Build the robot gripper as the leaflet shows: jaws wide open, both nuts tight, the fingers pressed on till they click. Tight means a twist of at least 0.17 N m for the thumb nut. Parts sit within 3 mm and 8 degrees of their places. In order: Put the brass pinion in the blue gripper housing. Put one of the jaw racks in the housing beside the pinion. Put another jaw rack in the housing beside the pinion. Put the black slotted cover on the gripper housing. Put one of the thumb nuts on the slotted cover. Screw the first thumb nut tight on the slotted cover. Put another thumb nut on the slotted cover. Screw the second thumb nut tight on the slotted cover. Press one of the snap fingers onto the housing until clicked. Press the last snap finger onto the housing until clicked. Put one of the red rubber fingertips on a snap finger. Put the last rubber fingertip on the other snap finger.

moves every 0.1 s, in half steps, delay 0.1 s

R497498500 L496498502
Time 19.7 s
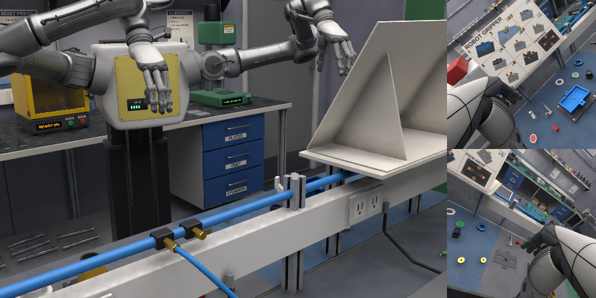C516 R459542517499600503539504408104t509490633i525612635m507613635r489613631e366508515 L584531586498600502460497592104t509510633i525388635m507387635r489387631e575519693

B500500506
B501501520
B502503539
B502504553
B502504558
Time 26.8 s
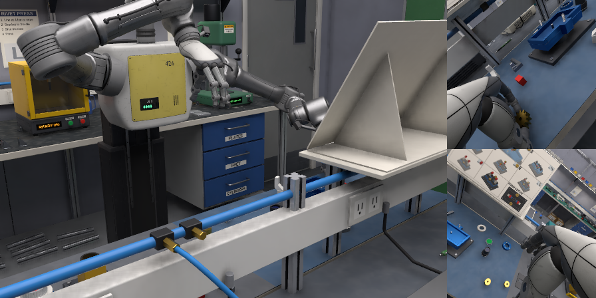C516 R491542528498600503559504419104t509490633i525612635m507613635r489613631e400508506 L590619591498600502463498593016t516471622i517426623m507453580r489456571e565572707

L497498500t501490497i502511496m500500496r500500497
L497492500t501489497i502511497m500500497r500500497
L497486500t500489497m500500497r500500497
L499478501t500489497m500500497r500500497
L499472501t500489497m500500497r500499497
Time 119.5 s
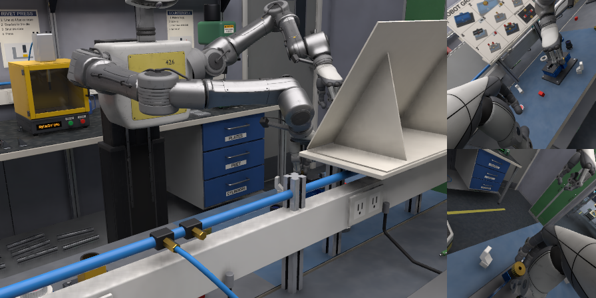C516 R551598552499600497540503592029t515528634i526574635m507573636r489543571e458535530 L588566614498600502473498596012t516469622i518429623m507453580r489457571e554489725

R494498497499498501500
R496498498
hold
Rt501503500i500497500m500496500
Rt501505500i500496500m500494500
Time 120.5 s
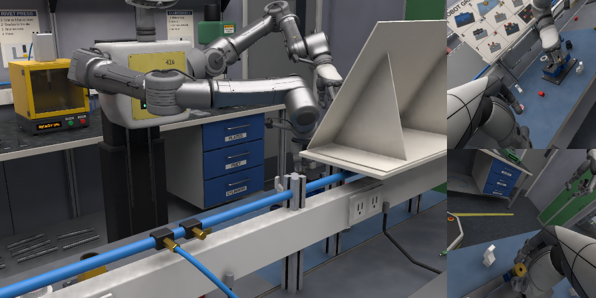C516 R551599552498600496534504594019t516533634i526568636m507568635r489543571e461536532 L588566614498600502473498596012t516469622i518429623m507453580r489457571e554489725

Rt501508498i499497499m500494499r500500498
R496498498500526500500t501511497m500494498r500500497
R497498497499570499500t501510497i499496499r500500497e443482446
R494498497499596499500t501510497i499495498m499494498r500500497e428460436
R494496500500594497500t501511497i499493498r500500497e451416458
R497498503500584497500t501511497i499492498m499492497r500500497e486374494
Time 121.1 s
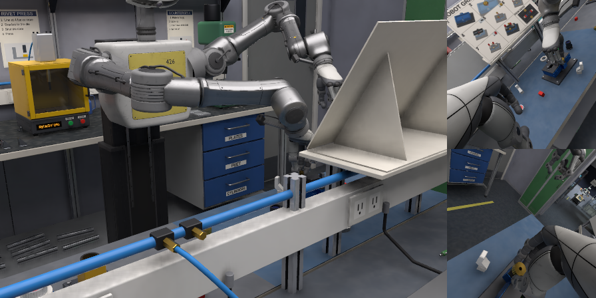C516 R552599551496600496568505574017t516535634i526569636m507567635r489543568e451531523 L588566614498600502473498596012t516469622i518429623m507453580r489457571e554489725

R497496500500574497500t501512497i499492498m500492497r500501497e510354523
R496496498500564497500t501513496r500501497e514394528
R494496500501554499500t501514496m500494498r500501497
R493498501501552499500t501514496r500501497
R493500501501560499500t501513496
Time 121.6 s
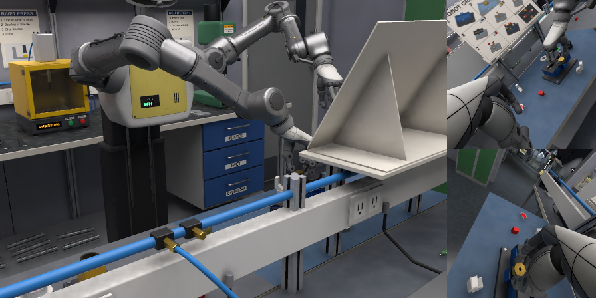C516 R552599551495600499598505520017t516534634i526567635m506566635r489545563e450505525 L588566614498600502473498596012t516469622i518429623m507453580r489457571e555489725

R494498500499582499500t501513496r500501499e499554490
R496498501499604499500t500512497m500493497r500502499e522546509
R497498503499616499500t500512497e549530533
R499498501499620499500t500512496e567518553
R499498501497618500500t500513496e579514569
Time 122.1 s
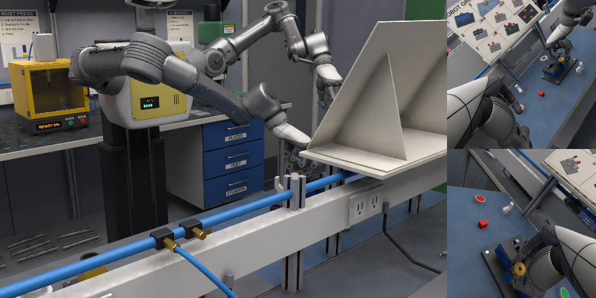C516 R552599550497600503584504446016t516535634i526568635m506566635r489547560e453514525 L588566614498600502473498596012t516469622i518429623m507453580r489457571e554489725

R499498501499618501500t501514496m500495498e583518579
R496498501497620503500t501514496e582526587
R496498501497610503500t501514496e573532585
R496498504497568503500t501515495i498495498
Rt501515495
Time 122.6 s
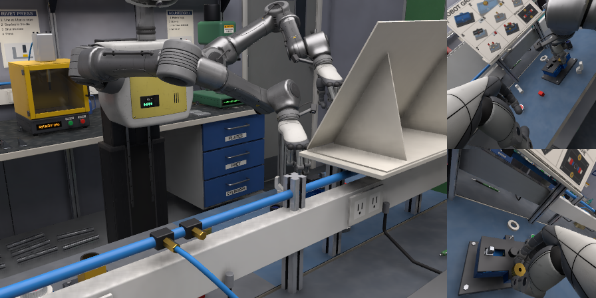C516 R551599549501600504498504400017t516533634i526566635m506565635r489547560e470519543 L588566614498600502473498596012t516469622i518429623m507453580r489457571e555489725

Rt500514496
R494496500t500514496i499493498
Rt500510498i499495499m500496499
Rt500503500i500499500m500499500
R497496500t500499500i500501500m500501500
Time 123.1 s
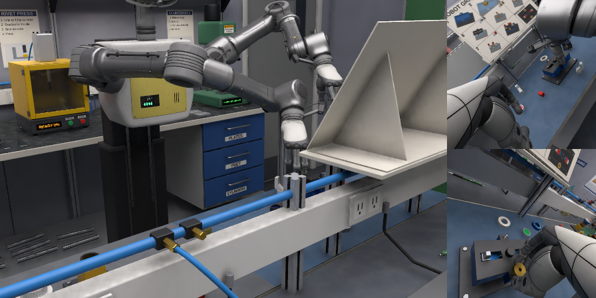C516 R551599549501600503487503401017t516533634i526567635m506565635r489547560e473520546 L588566614498600502473498596012t516469622i518429623m507453580r489457571e555489725

hold
R497498500500490500500t500500499i500501499m500501499
R497498500500450500500t500500499i500501500m500501500
R496498498501408501500t500498500i500504500m500504500e448476437
R494498497503388500500t499497500i500503500e433474423
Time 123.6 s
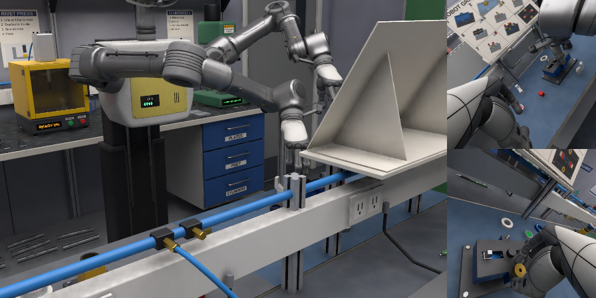C516 R551599549500600503501503400021t515531634i526569635m506567635r489547560e471519543 L588566614498600502473498596012t516469622i518429623m507453580r489457571e555489725

R494498497503382500500t500497500e426482424
R494498500501382499500t500499500e425490430
R496500501501382499500i500501500m500502500r500498505e429494440
R496496501504382499500m501503500e444486456
R496500501503386500500m501504501r500499505e464472479
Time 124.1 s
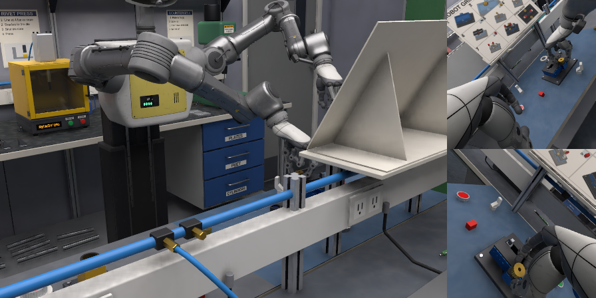C516 R552598550496600501585504448026t515528634i526572635m506570635r489547561e453513526 L588566614498600502473498596012t516469622i518429623m507453580r489457571e555489725

R499498499504410499500m500504501r500499503e491458502
R499496499504434499500m500501500r500499504e513450520
R499494499503448497500r500498504e519460524
R499494499500452497500i500501501r500499504e510502508
R500498500500448500500e494568481
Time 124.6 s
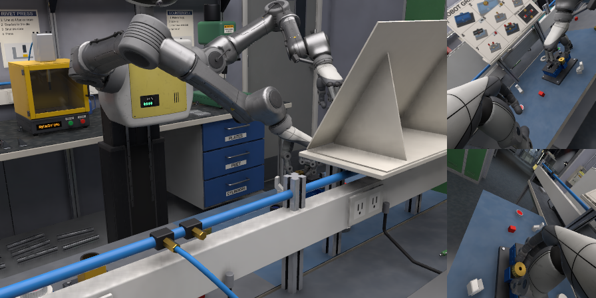C516 R552599551496600499598504520028t515528634i526573635m507573635r489544568e451503526 L588566614498600502473498596012t516469622i518429623m507453580r489457571e555489725

R497498503501436501500e489624470
R496498501501426501500r500500501e498644483
R496500498501418501500e526622517
R497500500500402503500e565584557
R496498504501406501500e586546576
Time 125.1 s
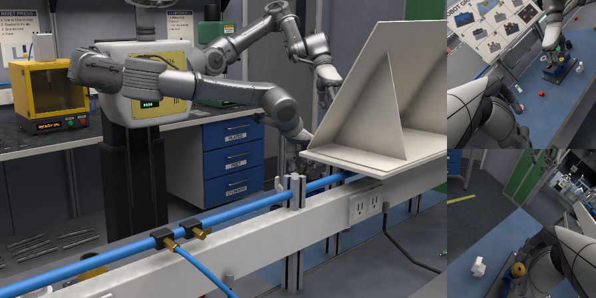C516 R552599551497600497571504571029t515529634i526574636m507573635r489543571e451528523 L588566614498600502473498596012t516469622i518429623m507453580r489457571e555489725

R495500507501442501500
hold
hold
hold
hold
